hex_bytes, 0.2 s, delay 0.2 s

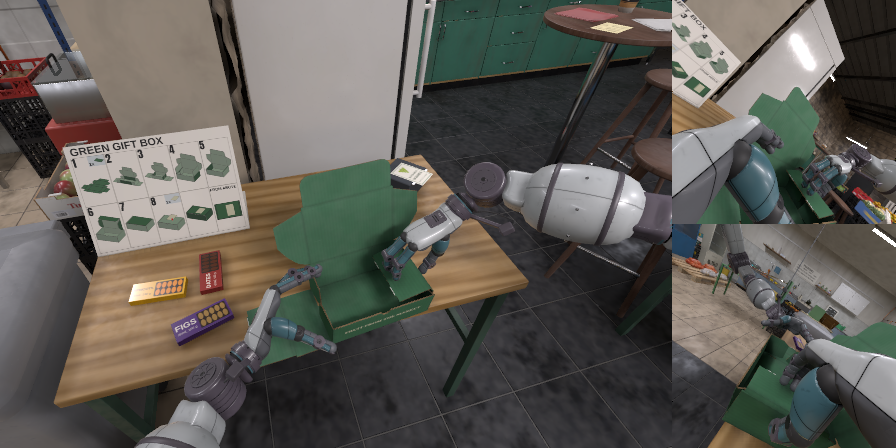R 165 639 529, -22 97 -7, -92 -23 -31, 56, tips 21 20 153, 30 96 155, 6 96 154. L -39 614 424, 95 12 29, 25 26 -93, 119, tips 24 38 140, 30 -129 154, 6 -130 154. Base. Camera 1505, -1 68 73, 100 1 0

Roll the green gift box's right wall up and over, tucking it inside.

8008008008008008008A180080080080080080080080080078781D822800800800000800800800800800800800800800800800800
